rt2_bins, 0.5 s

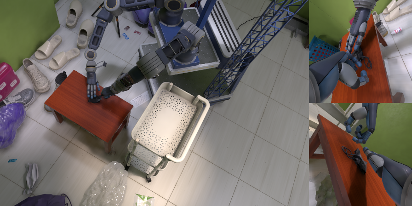R 728 123 362, 2 32 -95, 22 92 31, 24, tips 47 87 62, 22 120 82, 4 127 89, -14 121 82. L 649 202 398, -13 2 -99, -97 21 13, 7, tips 15 -25 90, 15 -54 91, 5 -37 62, -8 -34 55. Camera 794 878 1842, -25 -35 -90, -95 28 16

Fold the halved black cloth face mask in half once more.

0 128 128 128 128 128 128 178 128 128 128 128 128 128 128 128 128 128 128 128 127 130 145 128 136 128 233 128 128 128 128 128 128 128 128 128 128 128 128
